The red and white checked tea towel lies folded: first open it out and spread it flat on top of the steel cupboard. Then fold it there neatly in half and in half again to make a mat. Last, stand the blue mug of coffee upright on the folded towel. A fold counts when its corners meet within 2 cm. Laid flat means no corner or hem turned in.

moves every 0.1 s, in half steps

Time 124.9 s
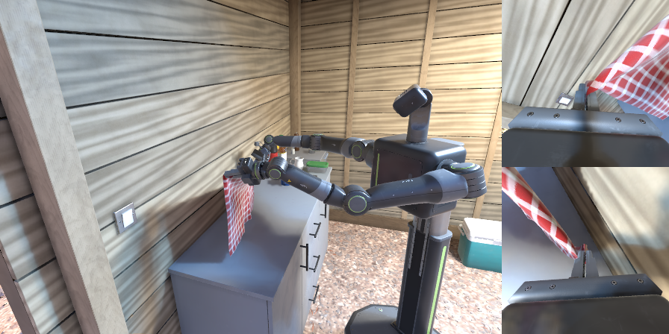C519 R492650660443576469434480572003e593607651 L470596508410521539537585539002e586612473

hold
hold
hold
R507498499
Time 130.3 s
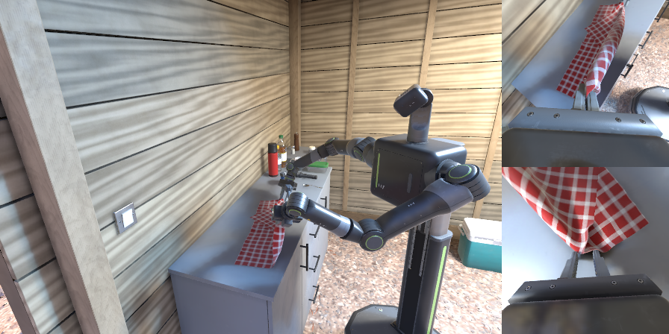C519 R539702655466585459422498562036e619617658 L520650505474571566596524512002e599645467

R503496497
R503496497500500500500
hold
hold
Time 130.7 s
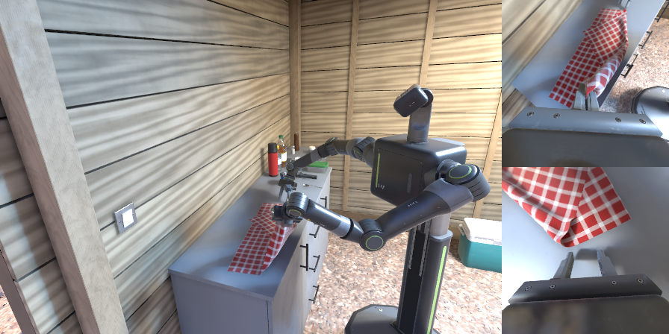C519 R539702655466585460422498562045e619617658 L520650504474571566596524512002e599645467

hold
hold
R504494499
R508468506
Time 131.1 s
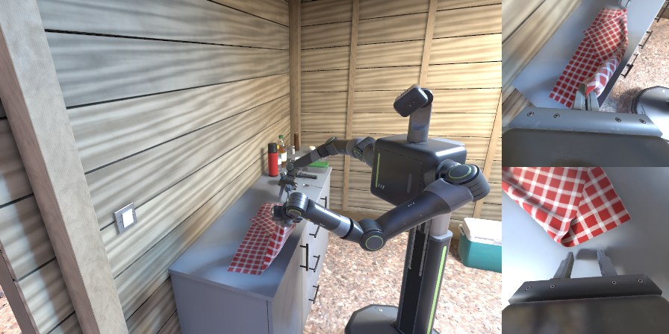C519 R540701655466585459422498562045e619617658 L520650504474571566596524512002e599645467

R508434512
R479426492505512488500
R444438462509524471500
R423458448509534465500
